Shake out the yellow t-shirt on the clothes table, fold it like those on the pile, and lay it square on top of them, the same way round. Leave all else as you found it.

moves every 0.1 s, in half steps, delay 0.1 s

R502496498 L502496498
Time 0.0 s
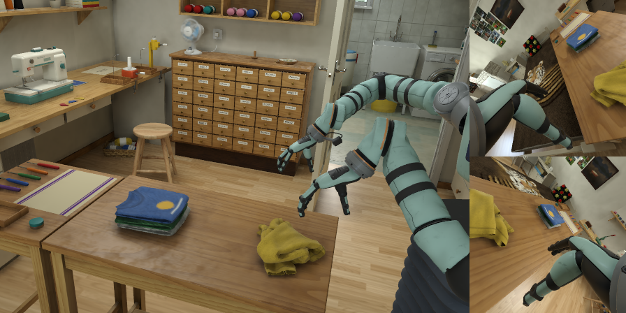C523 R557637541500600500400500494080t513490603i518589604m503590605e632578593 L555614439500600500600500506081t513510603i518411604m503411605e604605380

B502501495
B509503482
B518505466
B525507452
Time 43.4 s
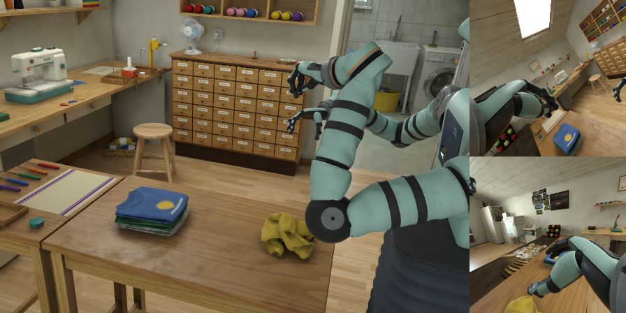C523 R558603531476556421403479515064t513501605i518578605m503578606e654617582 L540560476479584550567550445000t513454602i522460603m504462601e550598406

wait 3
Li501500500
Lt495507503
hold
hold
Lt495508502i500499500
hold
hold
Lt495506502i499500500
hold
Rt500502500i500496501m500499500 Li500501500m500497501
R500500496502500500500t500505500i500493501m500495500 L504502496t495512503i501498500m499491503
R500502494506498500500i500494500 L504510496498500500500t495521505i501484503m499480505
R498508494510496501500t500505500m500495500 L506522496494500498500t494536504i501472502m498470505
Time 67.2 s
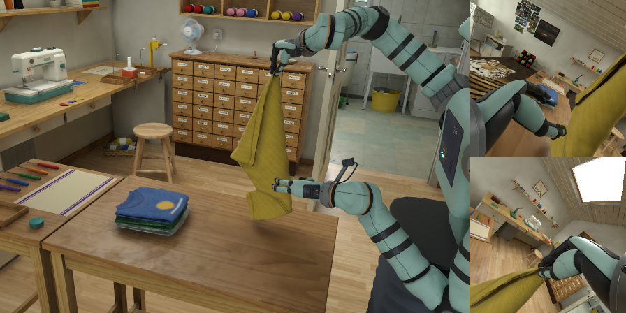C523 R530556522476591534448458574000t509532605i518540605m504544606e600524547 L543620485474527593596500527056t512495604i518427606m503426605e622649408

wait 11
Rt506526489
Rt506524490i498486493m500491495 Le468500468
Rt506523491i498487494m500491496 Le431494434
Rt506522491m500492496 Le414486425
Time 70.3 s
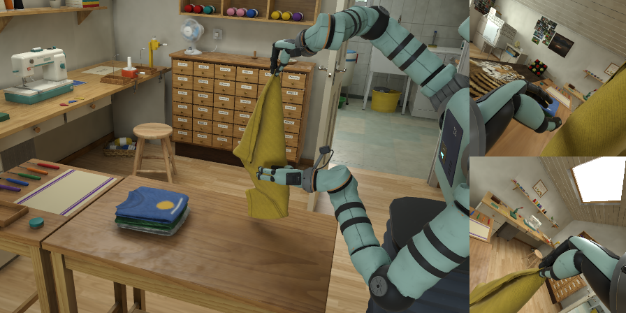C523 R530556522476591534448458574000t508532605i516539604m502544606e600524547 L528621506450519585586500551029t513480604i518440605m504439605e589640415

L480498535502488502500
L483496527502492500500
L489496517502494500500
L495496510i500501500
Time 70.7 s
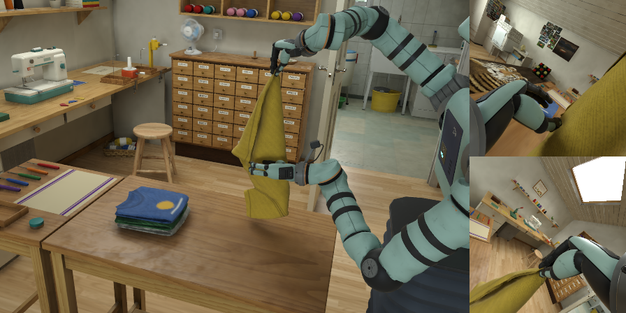C523 R530556522476591534448458574000t508532605i516539604m502544606e600524547 L524621512444517581582500557030t513482604i518439605m504439605e587638423

L498496504
hold
hold
hold
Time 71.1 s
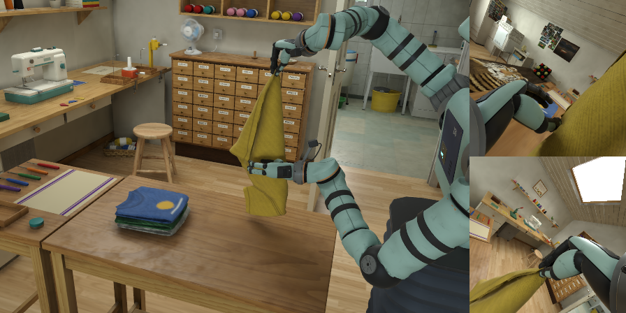C523 R530556522476591534448458574000t508532605i516539604m502544606e600524547 L523621513444517581582500557030t513482604i518440605m504439605e587638424

hold
hold
hold
hold
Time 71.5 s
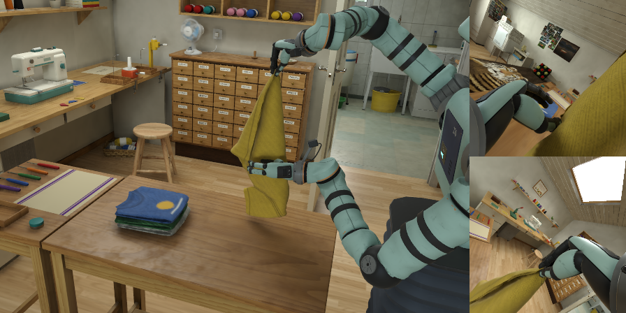C523 R530556522476591534448458574000t508532605i516539604m502544606e600524548 L523621513444517581582500557030t513482604i518440605m504439605e587638424

hold
hold
hold
hold
hold
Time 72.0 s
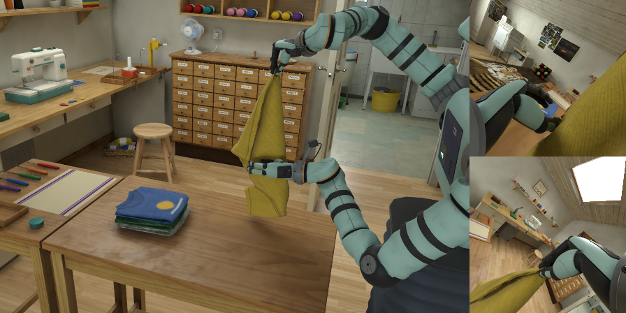C523 R530556522476591534448458574000t508532605i516539604m502544606e600524548 L523621513444517581582500557030t513482604i518440605m504439605e587638424

hold
hold
hold
hold
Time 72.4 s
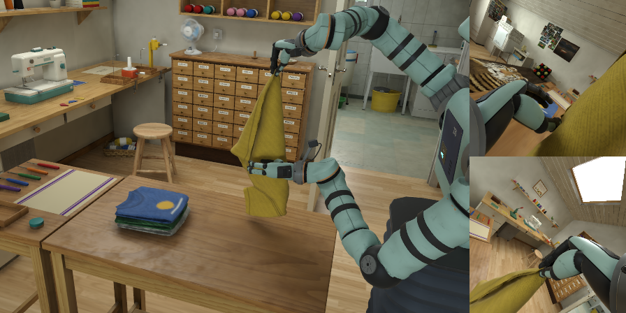C523 R530556522476591534448458574000t508532605i516539604m502544606e600524548 L523621513444517581582500557030t513482604i518440605m504439605e587638424

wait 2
R504502498e502496496 L504500496t500502500i500498500m500499500
R504510498e502492492 L509502490498502500500t500505500i500495500m500495500
R504516496e502494496 L511504485498506500500i500495500
R506522496 L513506479498508498500m500497500
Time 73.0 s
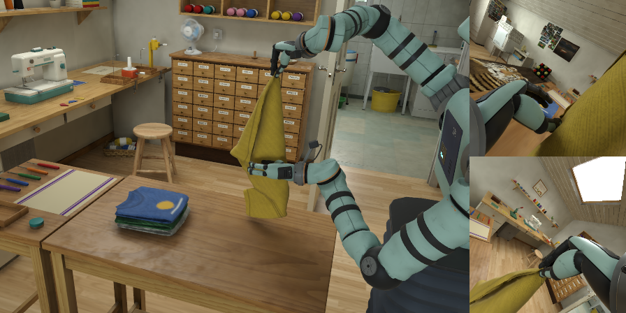C523 R530558522476591534448458574000t508532605i516539604m502544606e601522547 L524621512445518582583501556035t512484604i518437605m504436605e587639422

R506530496 L516510471496510498500
R506536496 L516512469496514498500
R506538496 L514516465496516498500
R506538498 L514516461494516498500
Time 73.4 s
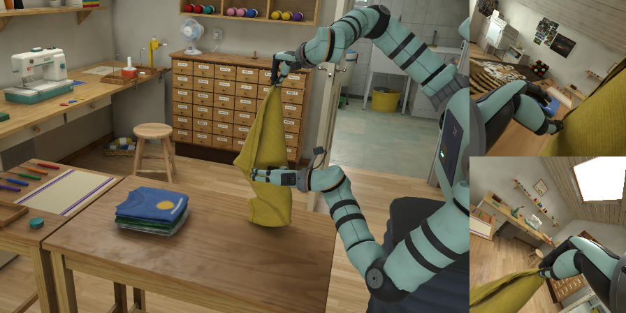C523 R531566521476591534448458574000t508532605i516539604m502544606e599524547 L527625505453521586588500548039t512486604i518435605m504434605e588640411

R504534498 L512516461494516498500e507506444
R504526496 L508516460494516498500e515508449
R502520494500504500500 L502516462494514498500e511504450
R499516490500508500500 L498516462494514498500e499494448
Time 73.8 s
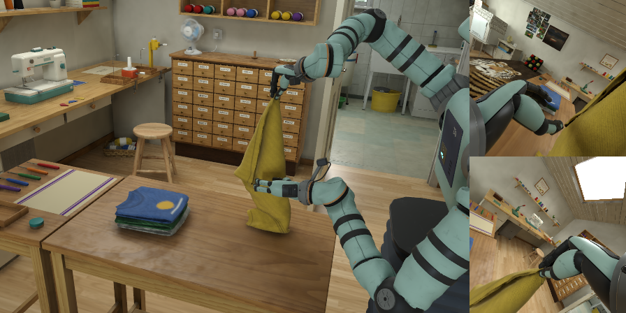C523 R531574521476591534448458575000t508532605i516539604m502544606e597526546 L529629497464526590593501537039t512486604i518435605m504434605e590642399

R495514480500512500500 L496516460494514498500e487484441
R489512471500512500500e485490443 L494516460494514498500e481478441
R486512461500512500500e488486429 L494518460492514498500e481474441
R484508455500512502500e486494425 L494516458492512500500e481470443
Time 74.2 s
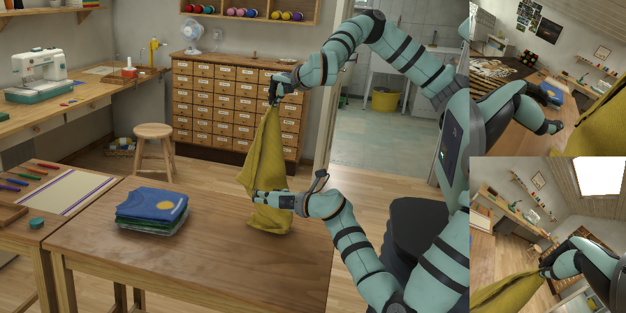C523 R529578516479591536455458579000t508532605i516539604m502544606e594525534 L529634488474531592596500527039t512486604i518435605m504434605e587637386

R482504453500510502500e484506429 L494514462494512500500
R482504455500510500500e486510431 L492514466494512498500
R486502463500508500500e489508433 L491512472494510498500
R488498469500506502500 L495508478496508500500
